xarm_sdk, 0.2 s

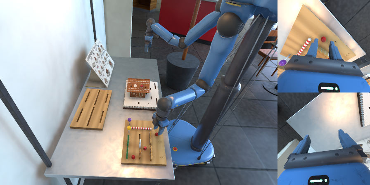R 584 -255 239, 0 0 -100, 0 100 0, 94. L 275 480 73, 0 0 -100, -76 65 0, 38. Base. Camera 243 1095 872, 21 -73 -65, -94 -33 7
right.set_servo_cartesian([583.5, -255.0, 239.3, -180.0, 0.1, -180.0])
right.set_gripper_position(850)
left.set_servo_cartesian([275.3, 480.1, 73.3, 180.0, -0.1, -130.7])
left.set_gripper_position(343)
base.move(0.0, 0.0, 0.0)

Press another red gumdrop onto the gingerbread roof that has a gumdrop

right.set_servo_cartesian([583.6, -255.0, 239.3, -180.0, 0.1, -180.0])
left.set_servo_cartesian([276.5, 480.4, 69.0, 180.0, -0.1, -131.0])
base.move(-0.1, 0.1, 0.0)
